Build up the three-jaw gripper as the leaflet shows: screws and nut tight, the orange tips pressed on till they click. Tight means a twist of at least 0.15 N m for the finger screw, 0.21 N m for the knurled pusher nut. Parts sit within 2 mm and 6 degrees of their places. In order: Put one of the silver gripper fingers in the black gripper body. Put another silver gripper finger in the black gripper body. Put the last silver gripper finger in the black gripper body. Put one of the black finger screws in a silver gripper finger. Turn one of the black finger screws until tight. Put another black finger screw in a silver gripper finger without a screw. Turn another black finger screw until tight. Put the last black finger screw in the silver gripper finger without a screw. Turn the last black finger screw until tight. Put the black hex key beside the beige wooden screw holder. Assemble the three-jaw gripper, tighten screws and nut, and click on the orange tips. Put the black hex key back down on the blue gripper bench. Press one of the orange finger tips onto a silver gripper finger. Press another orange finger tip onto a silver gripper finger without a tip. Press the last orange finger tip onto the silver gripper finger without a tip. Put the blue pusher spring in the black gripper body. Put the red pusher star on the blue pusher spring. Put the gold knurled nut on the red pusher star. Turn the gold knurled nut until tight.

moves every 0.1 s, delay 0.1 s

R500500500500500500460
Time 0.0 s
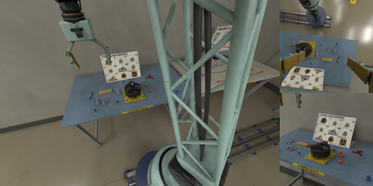C548 R426583384500600500404500474176e501452306

R499503500500501500460
R499508500500502500460
R497517500500503500460
R496526501500504500460
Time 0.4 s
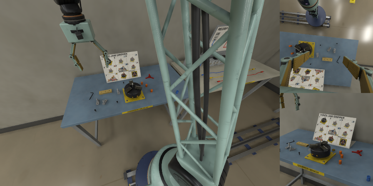C548 R425585384500600500403500476141e500452306

R494537501500507500460
R494546501500509500460
R492553501501510501460
R492556502501511501460
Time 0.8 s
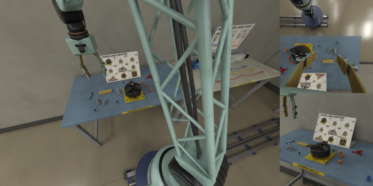C548 R422606384501600499401501489083e491458314

R492557502501511501462
R492558502501511501500
R492557501501511501500
R491557501501511501500
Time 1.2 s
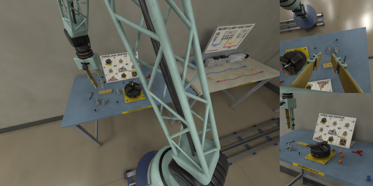C548 R419629385501600499400501504045e483465322

R491555502501510501500
R493550501501509501500
R495542500501507502500
R496535500501506502500
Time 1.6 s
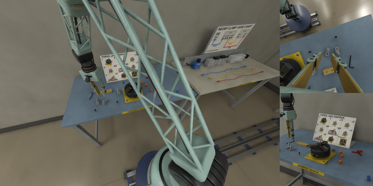C548 R415654386501600499402501520045e469480334

R497527501
R499519500501502501500
R500513500
R500509500501500501500
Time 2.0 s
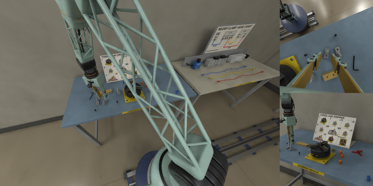C548 R415663386501600499403501524045e465484337

R500506500
R500504500
hold
hold
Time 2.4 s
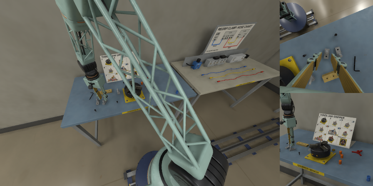C548 R415666386500600500403500524045e464486338

hold
hold
R500501500
R500503500
R500507501500499500500
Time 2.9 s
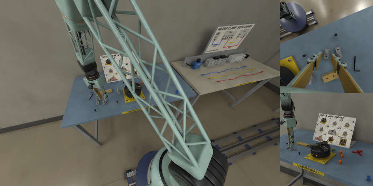C548 R415666386500600500403500524045e464486338

R499514501
R499520501
R499523500
R500520500
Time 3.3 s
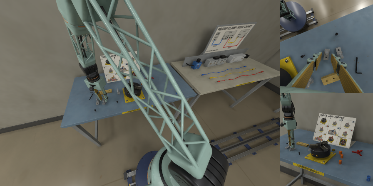C548 R414672386500600500403500523045e462489340

R500514500
R500507500
hold
hold
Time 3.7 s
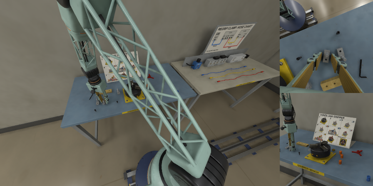C548 R414678386500600500403500523045e459494343

R500501500
R500501500500500500460
R500500500500500500460
R500499500500500500460
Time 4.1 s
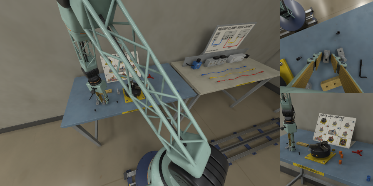C548 R414679386500600500403500523044e459494343

R500500500500500500467
hold
R500500500
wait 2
R500497500
R501493500
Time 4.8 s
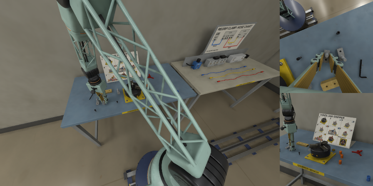C548 R414678386500600500403500523025e459493343

R506488502500501500500
R512483504500503500500
R520477506500505500500
R527472509500508499500
